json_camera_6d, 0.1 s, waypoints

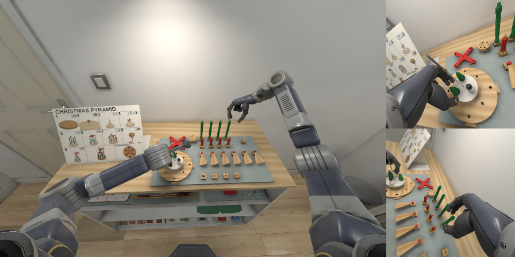R 213 -53 654, -14 83 54, -74 -45 50, 34, tips 15 23 124, 24 71 126, 6 72 126, -10 40 66, -22 39 59. L -116 151 614, 11 69 71, 41 62 -67, 36, tips 15 -21 124, 24 -72 125, 6 -72 125, -10 -40 66, -21 -39 60. Base. Camera 620, 0 -74 -67
{"right": {"position": [0.213, -0.053, 0.654], "rotation": [-0.662, 0.326, -0.675, -0.736, -0.455, 0.502], "gripper": 0.034, "thumb": [0.015, 0.023, 0.124], "index": [0.024, 0.071, 0.126], "middle": [0.006, 0.072, 0.126], "ring": [-0.010, 0.040, 0.066], "little": [-0.022, 0.039, 0.059]}, "left": {"position": [-0.116, 0.151, 0.614], "rotation": [0.904, -0.368, 0.220, 0.415, 0.619, -0.667], "gripper": 0.036, "thumb": [0.015, -0.021, 0.124], "index": [0.024, -0.072, 0.125], "middle": [0.006, -0.072, 0.125], "ring": [-0.010, -0.040, 0.066], "little": [-0.021, -0.039, 0.060]}, "base": [0.000, 0.000, 0.000]}

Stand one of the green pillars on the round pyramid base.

{"right": {"position": [0.213, -0.053, 0.654], "rotation": [-0.669, 0.322, -0.670, -0.729, -0.459, 0.507], "gripper": 0.033, "thumb": [0.015, 0.023, 0.125], "index": [0.024, 0.071, 0.126], "middle": [0.006, 0.072, 0.126], "ring": [-0.010, 0.040, 0.066], "little": [-0.021, 0.039, 0.059]}, "left": {"position": [-0.120, 0.141, 0.598], "rotation": [0.904, -0.367, 0.220, 0.413, 0.620, -0.667], "gripper": 0.036, "thumb": [0.014, -0.020, 0.124], "index": [0.024, -0.072, 0.125], "middle": [0.006, -0.072, 0.125], "ring": [-0.010, -0.040, 0.066], "little": [-0.021, -0.039, 0.059]}, "base": [0.000, 0.000, 0.000]}
